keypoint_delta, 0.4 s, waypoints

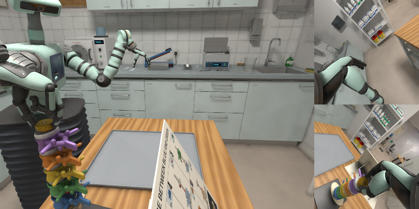R -205 148 288, 0 100 0, 100 0 10, 13, tips 13 21 104, 12 56 105, 5 38 52. L -101 196 1156, 0 100 0, -98 0 -19, 81, tips 13 10 103, 18 -89 104, 3 -90 105. Base. Camera 1305, 0 37 93, 100 1 0

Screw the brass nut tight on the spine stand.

R500500500495500500504500500t500499500i501501500m500500501 L500500500 B500500500
